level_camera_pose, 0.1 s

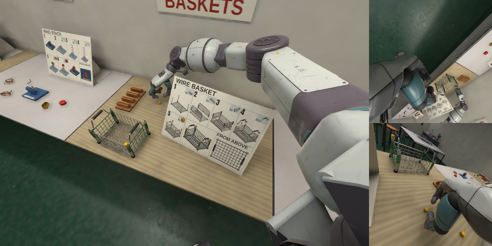R -142 585 678, -8 99 -10, -93 -10 -35, 14, tips 24 34 134, 26 82 136, 9 55 93. L -723 343 36, 69 -3 72, -6 -100 2, 5, tips 24 -40 133, 27 -76 136, 9 -54 93. Base. Head -27 51. Camera 1479, 0 77 63, 100 0 0
R464646419492599490407490465014t500500500i500500500m500500500 L319586259569497572494400502005t500500500i500500500m500500500 B500500500 E500500

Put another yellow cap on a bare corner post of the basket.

R464647419492599491407489466014 Lt500499500
